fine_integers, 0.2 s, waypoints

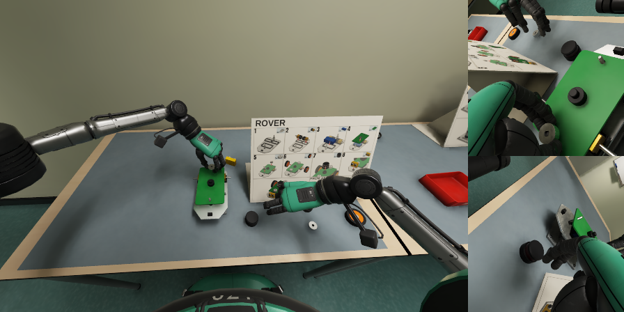R 319 -162 882, 27 6 -96, -6 100 5, 80, tips 15 -1 124, 24 94 125, 6 94 126, -10 40 66, -21 39 60. L 476 68 896, 1 -1 -100, 41 91 0, 18, tips 17 -30 124, 23 -63 125, 6 -64 125, -10 -42 56, -22 -42 51. Base. Head -2 42. Camera 118 -2 1340, 68 -2 -73, -3 -100 0
31898,-16176,88249,-767,28647,825,7986,1495,-87,12435,2379,9397,12540,613,9401,12556,-966,4021,6574,-2143,3887,5976,47558,6825,89640,6518,30595,-60,1842,1681,-3020,12431,2326,-6310,12479,582,-6414,12474,-989,-4163,5650,-2176,-4155,5124,0,0,0,-302,7417

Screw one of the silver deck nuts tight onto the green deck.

31931,-16216,88238,-767,28654,842,7991,1501,-82,12437,2376,9416,12537,610,9418,12557,-971,3918,6484,-2163,3881,5944,47683,6605,89639,14252,27932,-31,358,1545,-4115,12081,2318,-5924,12364,588,-5888,12254,-995,-4260,5601,-2111,-4072,5189,22,9,11,-271,7399
